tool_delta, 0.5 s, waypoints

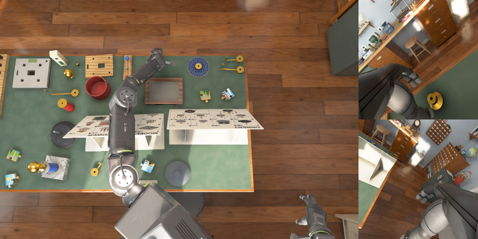R 429 918 -143, 0 100 0, 34 0 94, 72, tips 13 -4 105, 20 81 106, 6 82 105, -8 34 55, -18 33 50. L -104 1247 585, 0 100 0, 9 0 -100, 53, tips 13 -7 105, 20 -72 106, 5 -72 105, -8 -34 56, -18 -33 50. Base. Camera 2115, 0 98 20, 100 0 0

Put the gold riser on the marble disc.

R500500500500500500499t500500500i500500500m500499500r500500500l500500500 L500498556500500499501t500500500i500500500m500500500r500500500l499500500 B500500500
